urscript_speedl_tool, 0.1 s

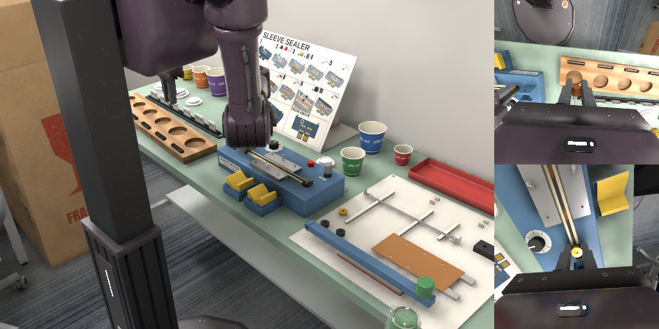R -38 699 1244, 0 100 0, -88 0 -48, 21. L -256 589 1350, 0 100 -1, -64 0 77, 17. Base. Camera 779, -3 52 85, 100 6 0

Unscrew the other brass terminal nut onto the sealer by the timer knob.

speedl(in_tool([0.002, -0.006, 0.009, 0.06, -0.05, -1.39]), a=5) # right
rq_move(255) # right
speedl(in_tool([0.000, 0.000, 0.000, 0.00, 0.00, 0.00]), a=5) # left
rq_move(255) # left
set_base([0.000, 0.000, 0.00])
